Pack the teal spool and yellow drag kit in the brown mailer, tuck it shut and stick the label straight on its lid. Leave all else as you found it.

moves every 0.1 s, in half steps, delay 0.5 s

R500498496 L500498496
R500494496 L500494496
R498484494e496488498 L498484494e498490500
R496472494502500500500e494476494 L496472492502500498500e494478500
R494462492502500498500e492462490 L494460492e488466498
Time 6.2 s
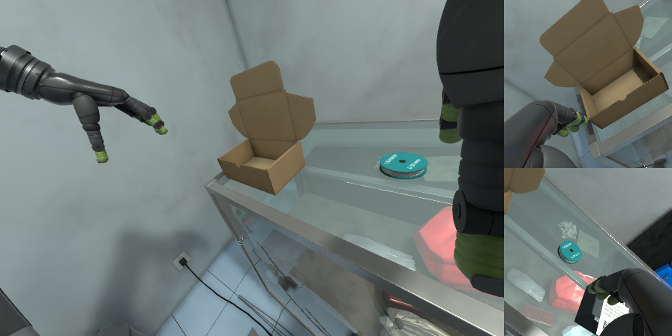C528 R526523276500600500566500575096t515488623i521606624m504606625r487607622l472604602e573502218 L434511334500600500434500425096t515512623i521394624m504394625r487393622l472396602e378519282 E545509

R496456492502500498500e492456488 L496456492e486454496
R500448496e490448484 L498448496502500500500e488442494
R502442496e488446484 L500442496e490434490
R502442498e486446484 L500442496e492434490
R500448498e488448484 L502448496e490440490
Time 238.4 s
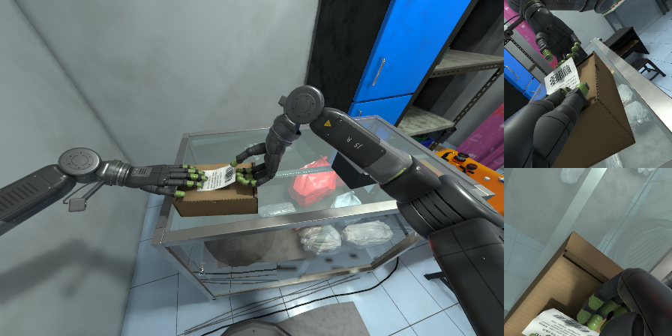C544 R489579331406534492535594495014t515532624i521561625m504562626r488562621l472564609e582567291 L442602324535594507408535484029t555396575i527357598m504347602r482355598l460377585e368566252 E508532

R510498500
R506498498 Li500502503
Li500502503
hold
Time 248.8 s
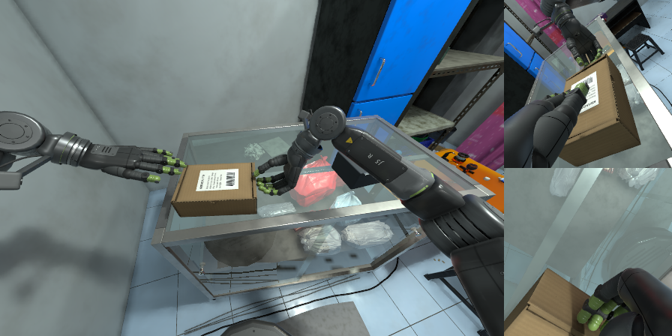C544 R503589332406534492535594495014t515532624i521561625m504561625r488562621l472564609e593573285 L432583319518598505406519472028t555396575i526359600m505347602r483358602l460377585e366556245 E508532

L525536513506516492500
R502498498 L524534509504512494500e511522523
L520530507504508496500
L514522503502504498500
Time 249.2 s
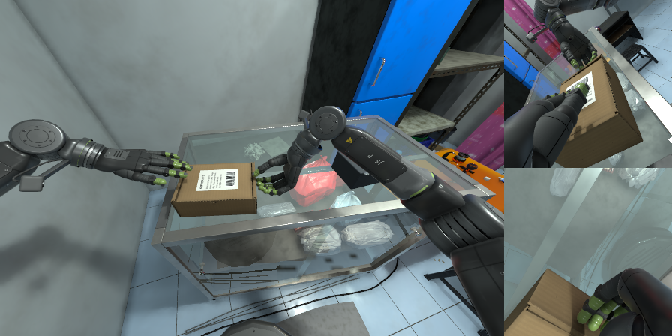C544 R503589332406534492535594495014t515532624i521561625m504561625r488562621l472564609e593573285 L434589323524597506405525482028t555396575i526359600m505347602r483358602l460377585e367560249 E508532

L508516502
hold
L502502498
Lr500497496
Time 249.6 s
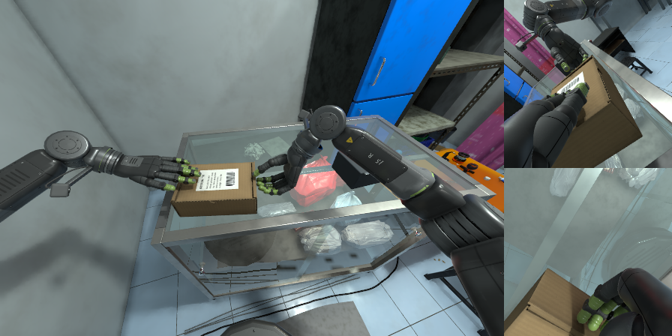C544 R503589332406534492535594495014t515532624i521561625m504561625r488562621l472564609e593573285 L438596326530595506405530493028t555396575i526359600m505347602r483358602l460377585e369566254 E508532

Lr499497495
Li501497496r499497495
L502500498r499497494
L500504498i501497495r500500499
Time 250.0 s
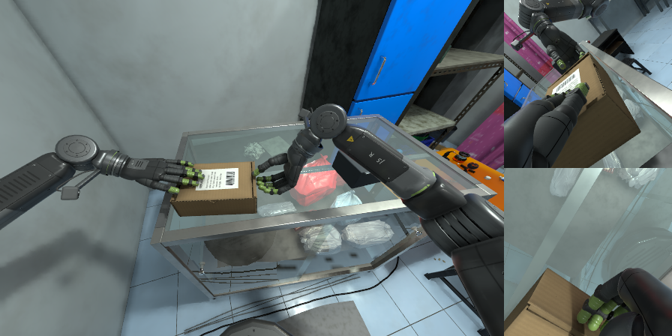C544 R503588331406534492535594495014t515532624i521561625m504561625r488562621l472564609e593573285 L439599326531595507405531494029t555396575i526359600m505347602r483358601l460377585e370567255 E508532

L500506498i501497495r500499498
L500508498i501497495
L500508498i501498495
L500508498i501498495
L500506498i501498494m500502502r500501501
L500506498i500500499m500503503
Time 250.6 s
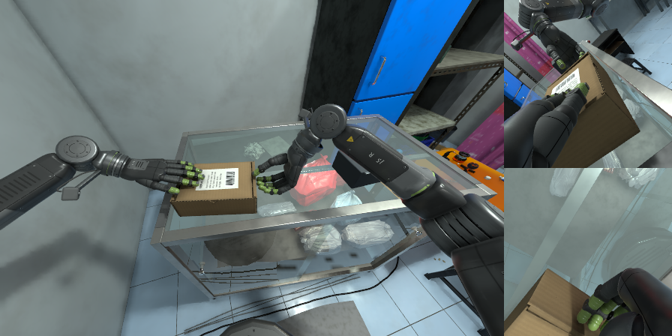C544 R503588331406534492535594495014t515532624i521561625m504561625r488562621l472564609e593573285 L439599326531595507405531494029t555396575i526358599m505347602r482356598l460377585e370567255 E508532

L500506498i499503505m500504505
L500506498i499503506m499504505r501502503
L500506498i500502504
L500508498i500502503m499506506r501503504
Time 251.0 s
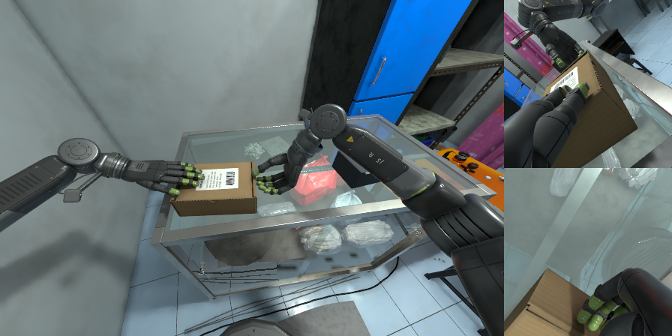C544 R503588331406534492535594495014t515532624i521561625m504561625r488562621l472564609e593573285 L439600326531595507405532494031t555396575i527355594m505344599r482354596l460377585e370567255 E508532

L500510498m500506507
hold
Li499503504
Lm499507508
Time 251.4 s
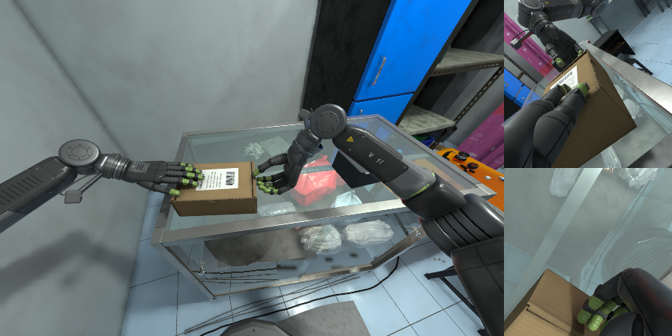C544 R503588332406534492535594495014t515532624i521561625m504561625r488562621l472564609e593573285 L439601327532594507406532494032t555396574i527355594m505344599r482354595l460377585e370567255 E508532

Li499504505m499508509
L498510498
Lm499509510r500504504
Li499504505
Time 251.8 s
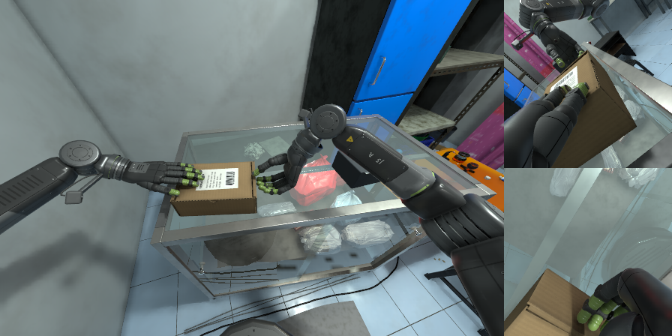C544 R503588332406534492535594495014t515532624i521561625m504561625r488562621l472564609e593573286 L439601327533594507406534494032t555396574i527355595m505344599r482354596l460377585e370567255 E508532

Lm499509510r500504505
Lm500510510r500504505
Li499505505m500510511
R502498498t500497500i500503500m500503500r500503500l500503500 Lm500510511
R508496500t500492500i500509500m500509500r500509500l500509500 L498504496m500510511r501504504
R516494499t500486500i500514500m500514500r500511500l500512500 L500494496i499505505
R526490499t500483500i500517500m500515500r500512500l500516500 L500480496m500511510
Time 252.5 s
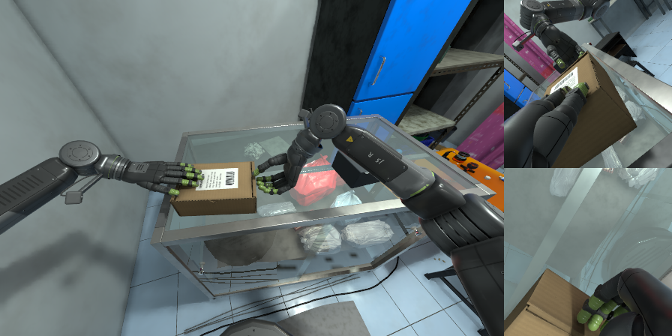C544 R503588332406534492535594495014t515532624i521561625m504561625r488562621l472564609e593573286 L439601327534594508406534495031t555396574i527355595m504345600r482354596l460377585e369568255 E508532

R530486497t500482500i500517500m500517500r500514501l500517500 L498468496i500504504
R534482494t500482500i500517500m500518500r500516501l500516498 L494460494498494506500i500500501r500500499
R536480494t500482500i500517500m500518500r500517500l500514496 L490456490498490506500i501497497m500503503r499497497
R536478492t501483500i500516500m500518500r500521499l500514494 L481454485498486506500i501496496m500496496
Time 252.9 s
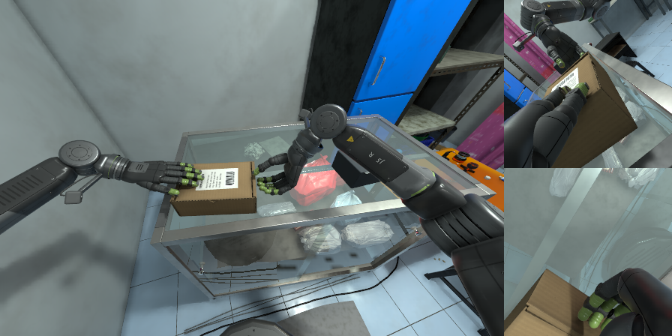C544 R504588332406534492535594495025t515527624i521567625m504567625r488568621l472570609e593573286 L439601327534594507406534495030t555396574i526357597m504346602r482356598l460377585e369567255 E508532

R536476490t500486498i500511499m500514500r500514499l500512495 L473456481496486506500m500493493
R534472490i500508498r500509499 L467458478496486506500m500493493
R534470490r500505500 L463460476496486506500
R533470488r500504500 L463462476498486504500m500497498
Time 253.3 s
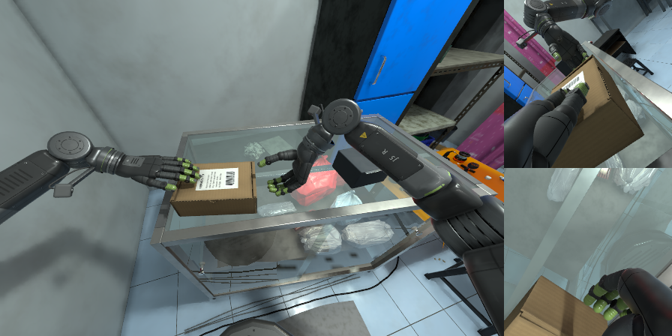C544 R510585331406534493535594495069t515505625i521589626m504589625r487586623l472591608e597572283 L438595326530595507405531492023t555396574i526360600m504356611r483358600l460377585e369566254 E508532

R533470488m500501500 L463464478498488504500m500498498
R531470488 L465468478498490504500m500499499
R529468489 L463470480496490504500
R529468489 L463472480496490502500
